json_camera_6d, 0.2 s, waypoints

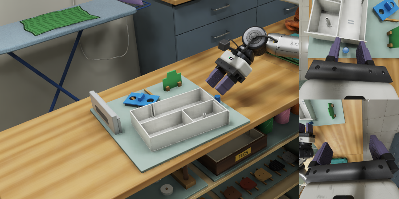R 35 -354 1215, 7 92 38, -53 -30 80, 94. L 201 -43 1094, -66 75 9, -40 -45 80, 42. Base. Camera 640, -11 -84 -53
{"right": {"position": [0.035, -0.354, 1.215], "rotation": [-0.848, 0.255, -0.464, -0.525, -0.295, 0.798], "gripper": 0.094}, "left": {"position": [0.201, -0.043, 1.094], "rotation": [-0.640, -0.489, -0.593, -0.398, -0.449, 0.800], "gripper": 0.042}, "base": [0.000, 0.000, 0.000]}

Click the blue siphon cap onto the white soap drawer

{"right": {"position": [0.035, -0.354, 1.215], "rotation": [-0.848, 0.255, -0.464, -0.525, -0.295, 0.798], "gripper": 0.094}, "left": {"position": [0.199, -0.042, 1.095], "rotation": [-0.636, -0.495, -0.592, -0.396, -0.449, 0.801], "gripper": 0.042}, "base": [0.000, 0.000, 0.000]}
